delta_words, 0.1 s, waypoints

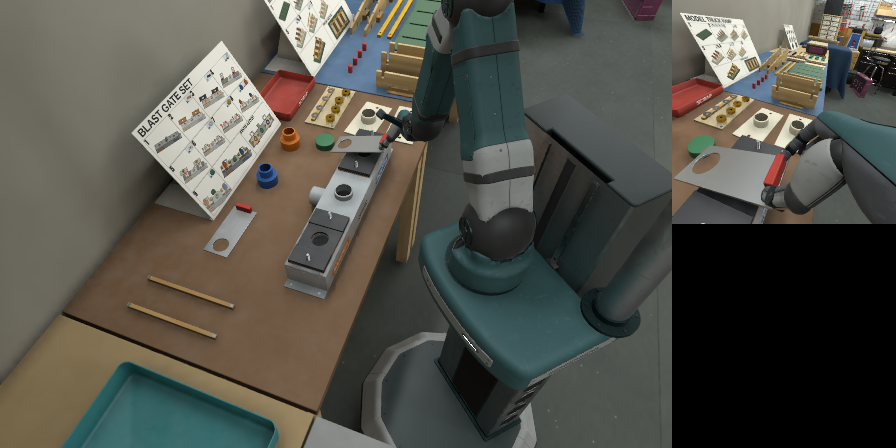R 94 844 968, -49 85 20, 40 2 92, 24, tips 14 20 124, 14 73 125, 6 45 63. Base. Camera 1801, -3 78 63, 100 4 0

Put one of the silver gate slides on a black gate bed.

R down 20 tipaway 0 close 15t503525494i504475493m500500500 B500500500
